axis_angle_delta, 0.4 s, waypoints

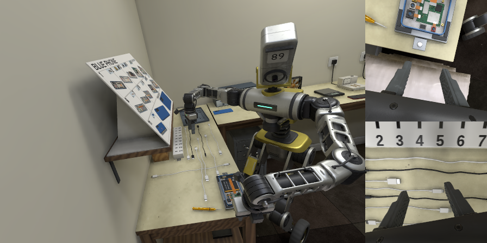R 292 -383 93, 8 -1 -100, -39 -92 -2, 61. L 532 179 34, -21 -27 -94, -80 60 0, 50. Base. Camera 899 425 612, -51 -75 -41, -77 62 -17

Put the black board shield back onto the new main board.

right position: -9.4 -12.7 -0.1; rotation: 0.16 0.59 -0.79 8.3; gripper: 6.0
left position: 0.0 0.0 0.0
base: 0.0 0.0 0.0
